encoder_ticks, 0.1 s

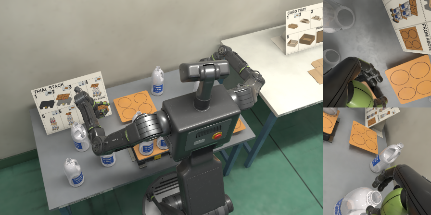R joints 44 47 -41 64 93 -70 -68, 532 -335 238, 0 0 -100, 42 91 0, 38, tips 15 21 124, 24 74 125, 7 73 125, -10 40 66, -21 39 59. L joints 24 35 -6 76 61 -95 105, 500 302 231, 20 -87 -44, 13 -42 90, 29, tips 15 -24 124, 24 -68 126, 6 -69 126, -10 -40 66, -21 -39 60. Torso joints 475. Base. Camera -633 485 1684, 56 -26 -79, -38 -92 4
2547,2586,1582,2781,3103,1250,1280,38,15,21,124,24,74,125,7,73,125,-10,40,66,-21,39,59,2325,2443,1976,2912,2746,972,3239,29,15,-24,124,24,-68,126,6,-69,126,-10,-40,66,-21,-39,60,475,0,0,2048

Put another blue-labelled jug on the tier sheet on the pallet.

2544,2585,1582,2778,3102,1253,1276,22,15,29,124,24,64,125,7,63,125,-10,40,66,-21,39,60,2319,2416,1957,2865,2722,1017,3210,29,15,-25,125,23,-69,125,6,-69,126,-10,-40,67,-20,-39,59,475,0,0,2048
